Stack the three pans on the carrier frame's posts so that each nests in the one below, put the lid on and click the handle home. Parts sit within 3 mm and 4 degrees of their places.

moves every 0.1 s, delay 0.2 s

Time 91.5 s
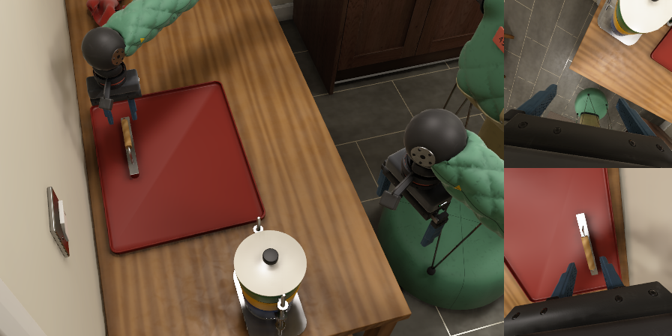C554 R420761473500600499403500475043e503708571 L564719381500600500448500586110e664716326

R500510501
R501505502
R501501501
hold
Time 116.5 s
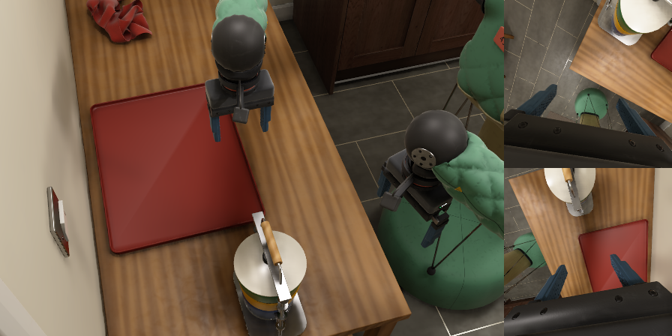C554 R492708421500600500404500473080e507681544 L564719381500600500448500586110e664716326

hold
hold
hold
hold
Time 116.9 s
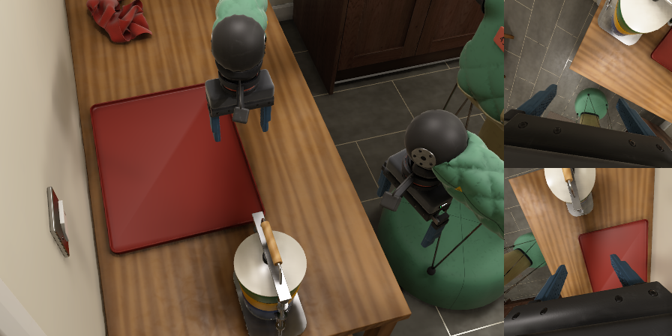C554 R492708421500600500404500473080e507681544 L564719381500600500448500586110e664716326

done
